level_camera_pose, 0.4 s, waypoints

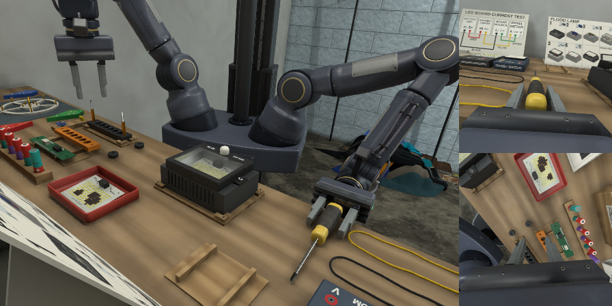R -305 192 689, 0 100 0, -89 0 -46, 39. L 193 350 446, -57 6 -82, -82 -1 57, 46. Base. Camera 1163, 2 43 90, 100 -5 0
R424548422500600500411500454039 L548588362443506418418499557046 B500500500

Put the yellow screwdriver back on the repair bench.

L548586362443506418418499557046
